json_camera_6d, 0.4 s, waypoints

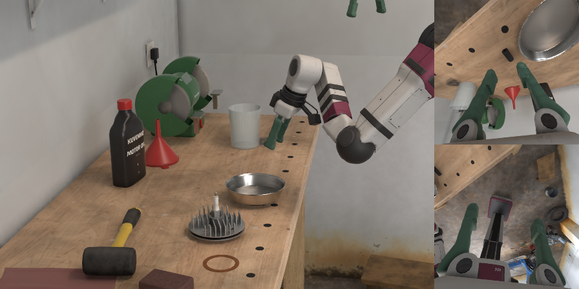R 422 -378 2045, 3 95 32, 84 -19 51, 100. L 149 -13 1869, -31 81 50, -46 33 -83, 39. Camera 707, -3 -95 -31
{"right": {"position": [0.422, -0.378, 2.045], "rotation": [-0.547, -0.250, 0.799, 0.836, -0.194, 0.512], "gripper": 0.100}, "left": {"position": [0.149, -0.013, 1.869], "rotation": [0.835, 0.480, -0.270, -0.457, 0.331, -0.826], "gripper": 0.039}}

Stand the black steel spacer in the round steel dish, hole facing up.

{"right": {"position": [0.423, -0.378, 2.045], "rotation": [-0.548, -0.250, 0.799, 0.836, -0.193, 0.513], "gripper": 0.100}, "left": {"position": [0.129, 0.025, 1.907], "rotation": [0.843, 0.538, -0.005, -0.206, 0.314, -0.927], "gripper": 0.039}}
